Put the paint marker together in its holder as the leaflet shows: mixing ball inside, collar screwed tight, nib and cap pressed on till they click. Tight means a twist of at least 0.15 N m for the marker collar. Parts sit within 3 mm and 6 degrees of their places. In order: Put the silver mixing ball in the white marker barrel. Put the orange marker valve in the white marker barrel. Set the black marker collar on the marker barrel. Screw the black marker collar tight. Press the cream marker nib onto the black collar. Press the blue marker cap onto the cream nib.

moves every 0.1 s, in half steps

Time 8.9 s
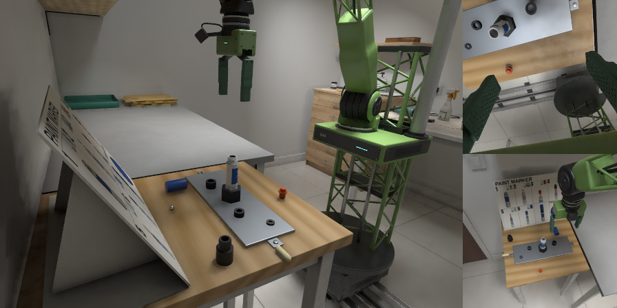C519 R502522423501600500452500588104e573395488

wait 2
R496500502 B500499502
R494500505500502500500 B500497505
R492500507500504500500 B500495507
R490500507500504500500 B500494508
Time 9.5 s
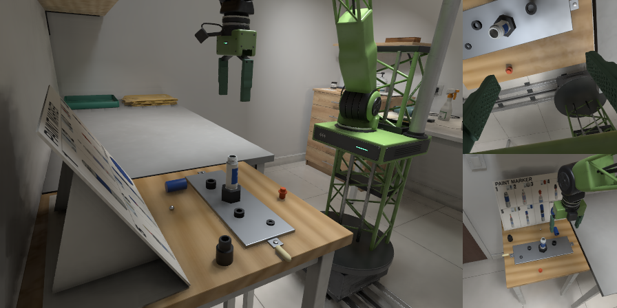C519 R502522423501600500453500588104e573395488

R486500509500504500500 B500493510
R483500512500504500500 B500492512
R483500515500506500500 B500491514
R480500515500506500500 B500490516
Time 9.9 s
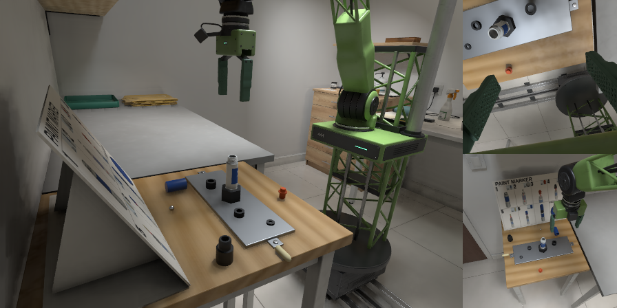C519 R502522423501600500452500588104e572396489

R477500515500506500500 B499489517
R476500516500508500500 B499488519
R474500517500508500500 B500487520
R471500517500508500500 B499486521
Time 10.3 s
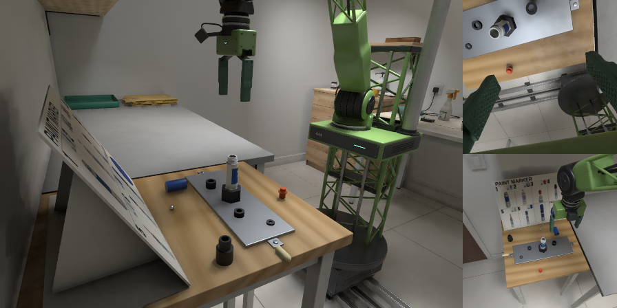C519 R502522423501600500452500588104e570397491

R471498520500508500500 B498486521
R469498521500510500500 B498485522
R468502519500510500500 B498485523
R469502519500508500500 B498485523
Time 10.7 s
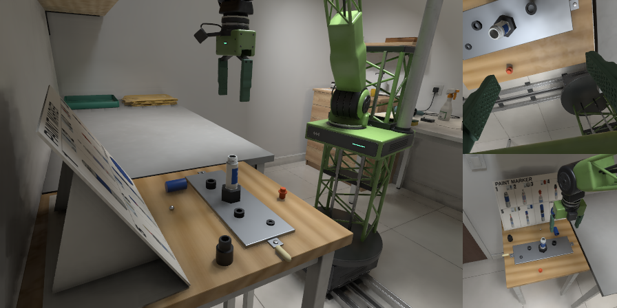C519 R502522423501600500453500588104e569397493

R468500519500508500500 B497485523
R464500520500510500500 B497485523
R466498519500510500500 B497485523
R466502516500508500500 B496485523
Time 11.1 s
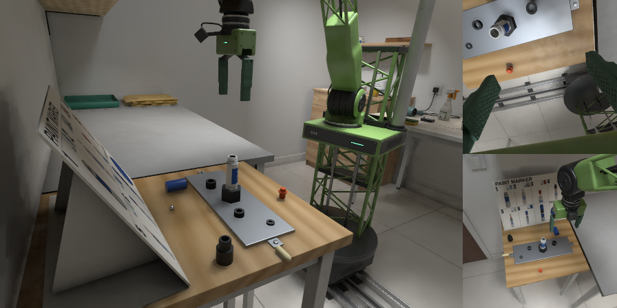C519 R502522423502600500453501588104e567398496

R468500518501508502500 B497486522
R467502516501508502500 B497487521
R470502513500508500500 B496488520
R472498516498508501500 B496488518
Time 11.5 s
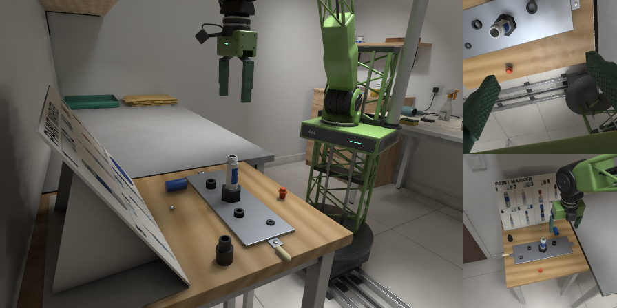C519 R503523422501600501452500588104e566399497

R472498512498506501500 B497489517
R475500510500506500500 B497490516
R478500510500506500500 B497491514
R480500510500504500500 B497493512
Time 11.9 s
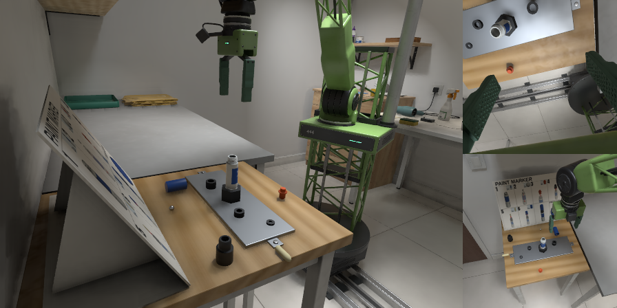C519 R503522422501600500452500588104e565400499

R483500506500504500500 B497494510
R489500505500504500500 B498495509
R489502505 B499496507
R492500502500502500500 B499497504
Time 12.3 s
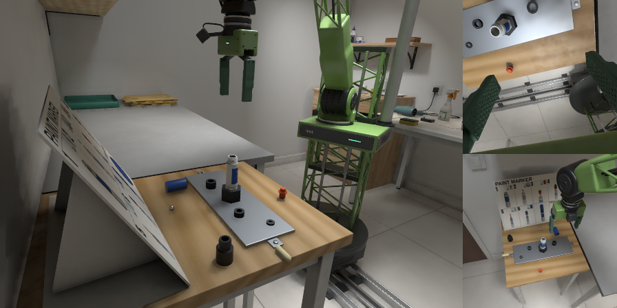C519 R503522422501600500452500588104e565400500

B499499502
hold
hold
hold
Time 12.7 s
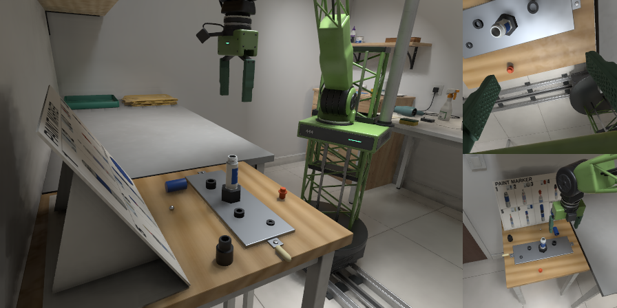C519 R503522422501600500452500588104e565401500

hold
hold
R486518485500500500460
R473536470500500500460
R457558456500500500460
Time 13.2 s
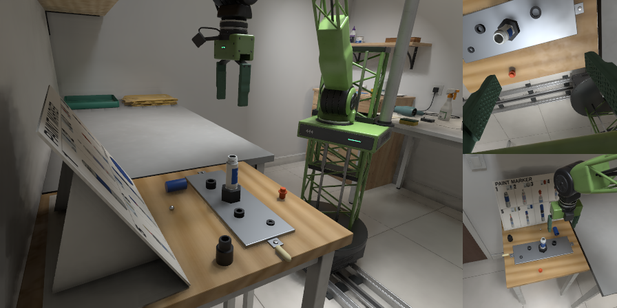C519 R501525420501600500452500588102e561404496

R451562450500500500460
R448568445500500500460
R448568445500500500462
R451568445
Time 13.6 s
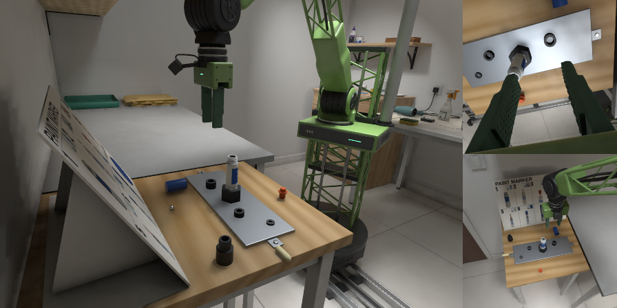C519 R490539409501600501452500588048e550418484

R451574445
R452574447
R451574450
R455576452
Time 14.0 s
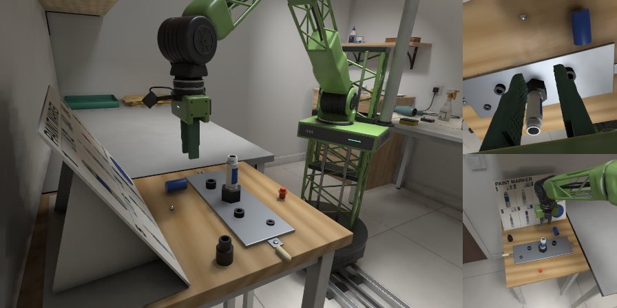C519 R478557395502600501452500588032e540436472

R461574458
R470564469
R482552481
R491528489
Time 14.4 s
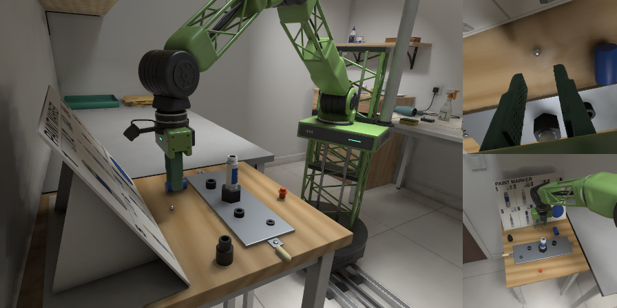C519 R471572388502600501452500588032e533450465

hold
hold
R501500502
R500506500
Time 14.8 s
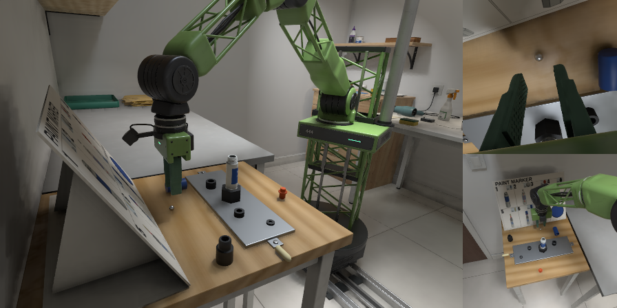C519 R470573388501600500452500588032e533450464

R496526498
R491550496
R491560496
R495550499498500501482
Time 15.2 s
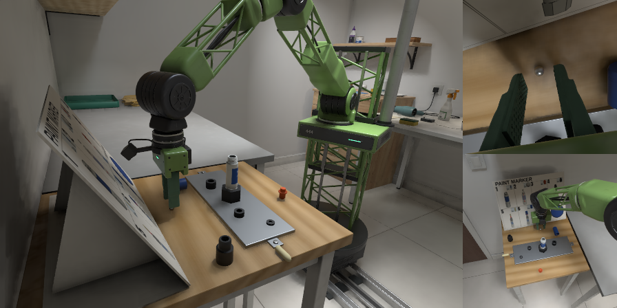C519 R469582387501600501452500588032e531456462

R497530499
R500514500
R500506500
hold
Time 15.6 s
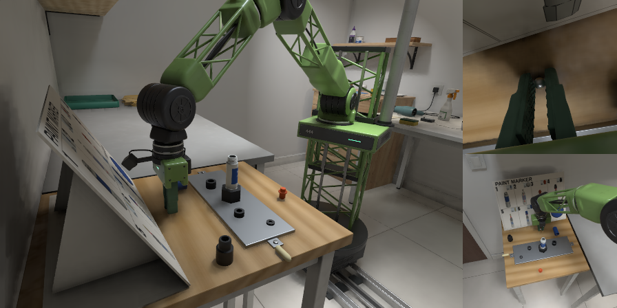C519 R469586387501600500452501588014e530458461

R500500500500500500486
hold
hold
hold
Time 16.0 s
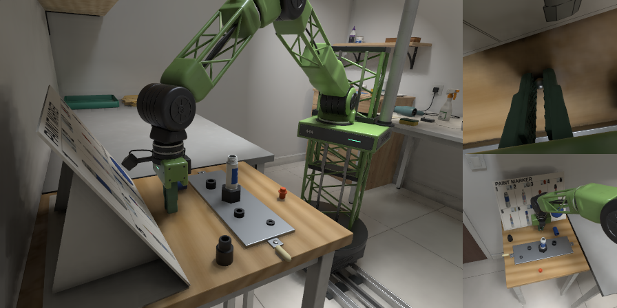C519 R469586387501600500452501588010e530458461

hold
hold
R504474502
R510446506500498500500
R529422513500496500500
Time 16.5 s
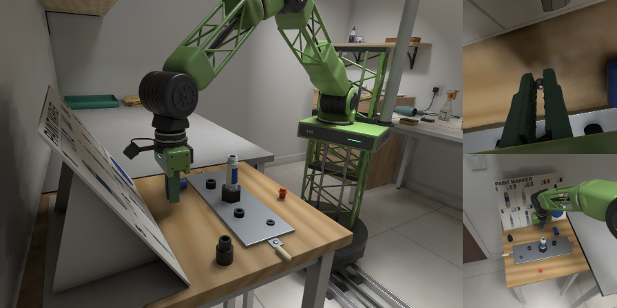C519 R470580388501600500451501587010e531454463

R548416518
R563412523502496499500
R568414525502496499500
R572420527502496499500
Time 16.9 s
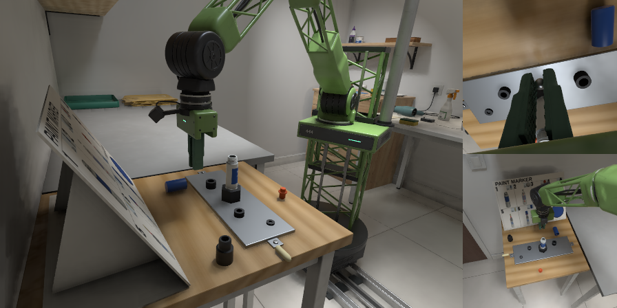C519 R485559393501600500449500586010e542436470

R576426529500496500500
R573440529500496500500
R565456527502496499500
R548484518502496499500
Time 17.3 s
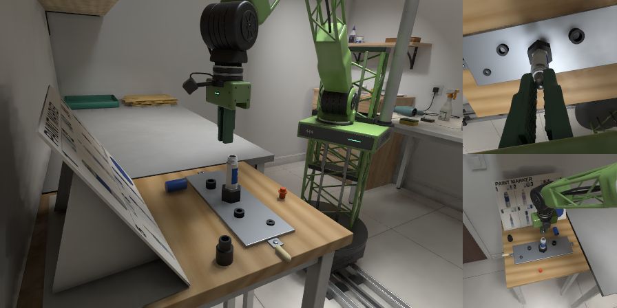C519 R500547399500600500446500584010e555421477

R528508509
R512512504
hold
R500500500
hold
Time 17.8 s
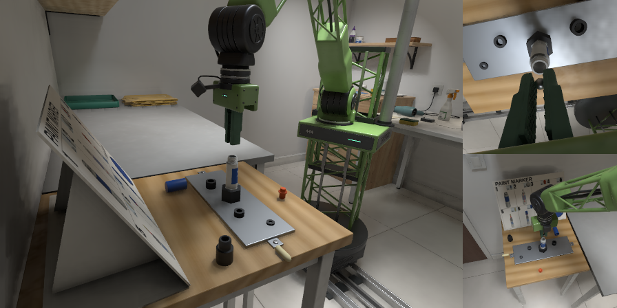C519 R502549400500600500445500584010e557419478

hold
R500506500
R499512498
R499514498
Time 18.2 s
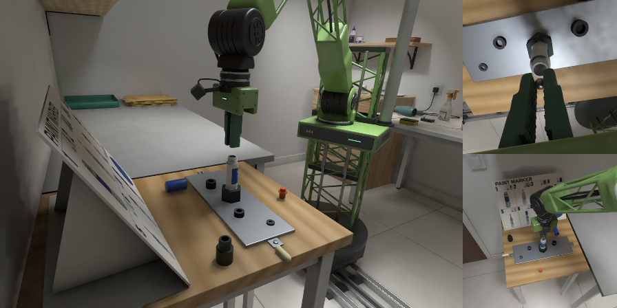C519 R502551400500600500445500584010e556420477

R500514500
R500516500
R500520500
R500520500
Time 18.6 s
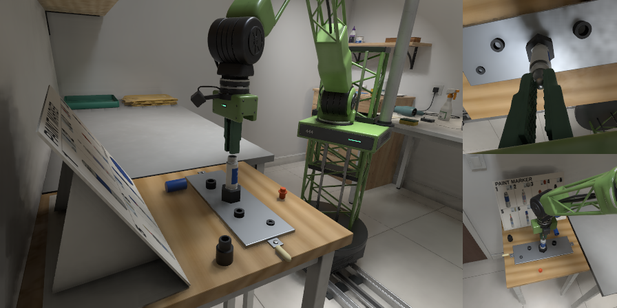C519 R502555400500600500445500584010e555422476

R501518502500498500514
R501512502500498500510
hold
hold
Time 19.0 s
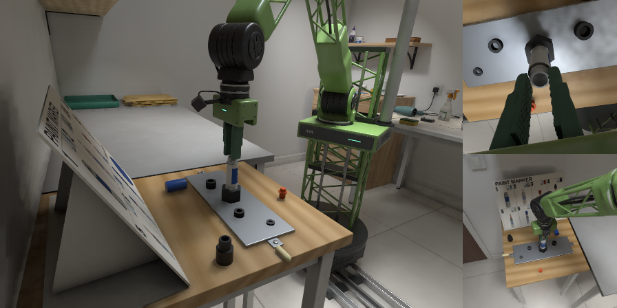C519 R502557400500600500445500583020e555423475

hold
hold
R505482501500500500510
R516466504
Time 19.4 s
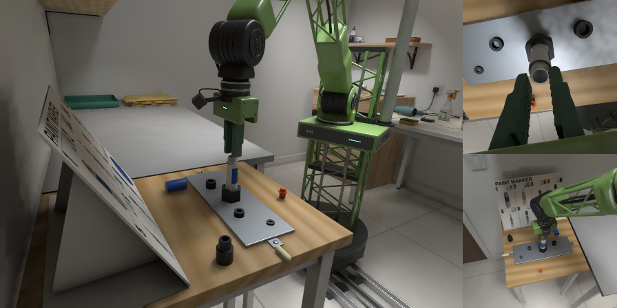C519 R503554400501600500445500583025e555422476

R546476507
R574504512
R594528516
R599542518
